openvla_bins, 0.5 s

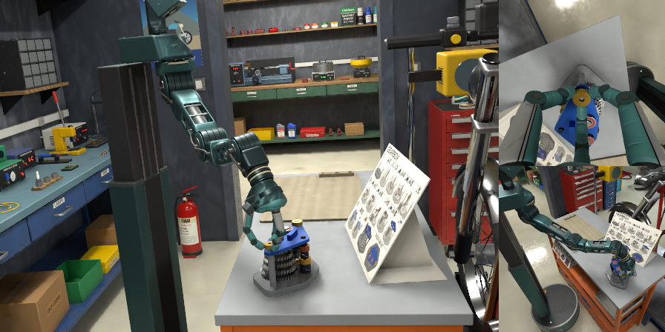R 49 189 1309, 9 97 24, -54 -16 83, 25, tips 0 -21 152, 18 10 151, -18 11 152. Base. Camera 633, -9 -97 -24

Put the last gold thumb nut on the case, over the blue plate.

126 123 128 125 105 122 73 128 116 129 138 134 130 117 134 130 128 128 128
